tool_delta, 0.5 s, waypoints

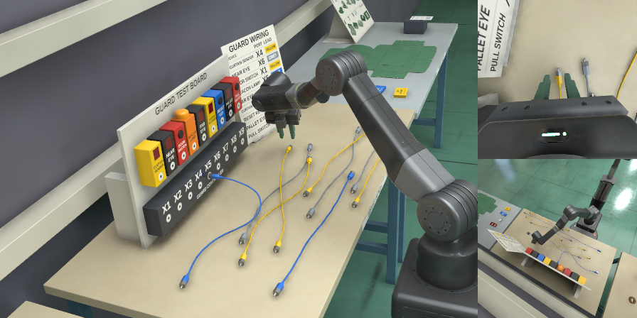R 82 850 1781, 12 93 35, 95 0 -31, 28. Base. Camera 914, -5 46 89, 100 10 0

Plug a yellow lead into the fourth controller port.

R480503541500501501500
